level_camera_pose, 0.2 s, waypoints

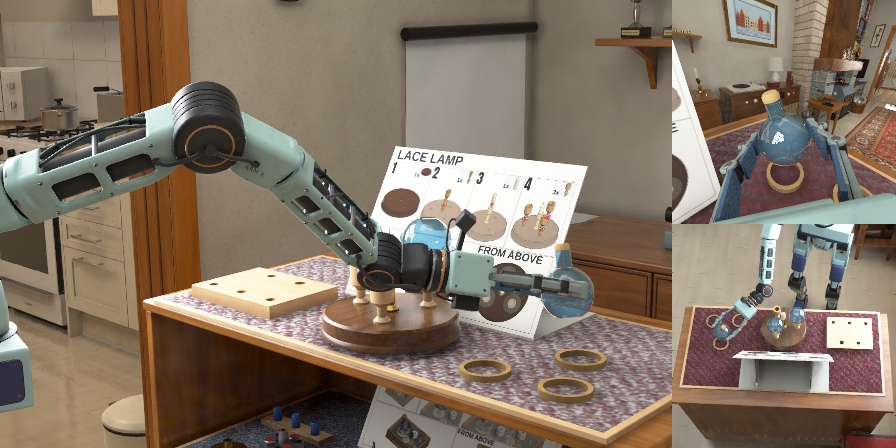R 330 423 1474, 98 19 5, 11 -30 -95, 76. Camera 546, 0 21 98, 100 2 0
R582606619598519505511470405076

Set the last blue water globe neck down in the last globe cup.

R578600620599514508515443419063
